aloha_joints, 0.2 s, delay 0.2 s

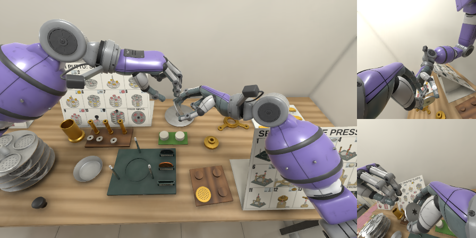R joints 29 30 -20 118 69 -55 48, 423 -7 302, -16 89 -43, 98 17 0, 49, tips 15 15 125, 24 79 126, 6 78 125, -10 41 59. L joints 64 44 -43 112 100 -60 -28, 415 26 364, 7 -42 -90, -16 89 -43, 23, tips 15 -28 124, 24 -66 125, 7 -66 125, -10 -40 66. Torso joints 526. Base. Head 0 48. Camera 99 0 620, 67 0 -74, 0 -100 0
[1.122, 0.775, -0.752, 1.962, 1.738, -1.045, -0.486, 0.24, 0.015, -0.028, 0.124, 0.024, -0.066, 0.125, 0.007, -0.066, 0.125, -0.010, -0.040, 0.066, 0.503, 0.526, -0.353, 2.064, 1.197, -0.966, 0.839, 0.51, 0.015, 0.015, 0.125, 0.024, 0.079, 0.126, 0.006, 0.078, 0.125, -0.010, 0.041, 0.059, 0.526, 0.000, 0.000, 0.000, -0.001, 0.838]

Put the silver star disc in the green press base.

[1.068, 0.745, -0.785, 1.942, 1.686, -1.003, -0.524, 0.23, 0.014, -0.029, 0.124, 0.024, -0.065, 0.125, 0.006, -0.065, 0.125, -0.010, -0.040, 0.067, 0.503, 0.526, -0.353, 2.064, 1.197, -0.966, 0.839, 0.36, 0.016, 0.020, 0.123, 0.024, 0.076, 0.125, 0.006, 0.075, 0.124, -0.010, 0.041, 0.059, 0.526, 0.000, 0.000, 0.000, -0.001, 0.837]
